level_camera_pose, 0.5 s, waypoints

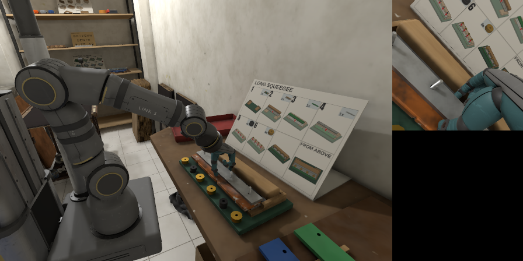R 67 375 535, -3 100 -1, 89 3 46, 24, tips 12 13 105, 13 64 106, 5 37 63. Base. Camera 1280, -2 40 91, 100 5 0
R517594384497600499589503546024t500500500i500500500m500500500 B500500500

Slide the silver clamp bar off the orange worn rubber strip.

R517594384497600499589503546003t501521496i501483496m500500495
